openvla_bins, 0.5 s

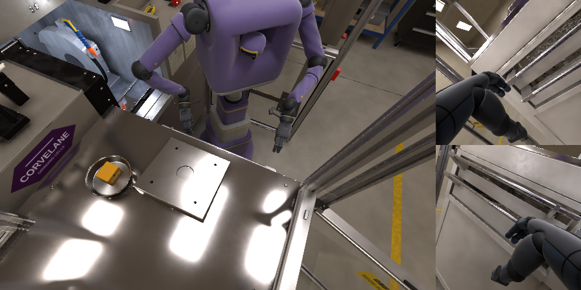R -158 -101 1242, 17 76 63, -11 65 -76, 61, tips 17 2 105, 26 79 106, 7 79 106. L 290 -2 1056, -12 78 61, 19 -58 79, 71, tips 17 3 106, 26 -83 106, 7 -83 106. Camera 2013, 4 -48 -88

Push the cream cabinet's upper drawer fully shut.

129 125 128 128 128 128 187 128 128 128 128 128 128 128 128 128 128 128 128 128 128 128 218 128 128 128 128 128 128 128 128 128
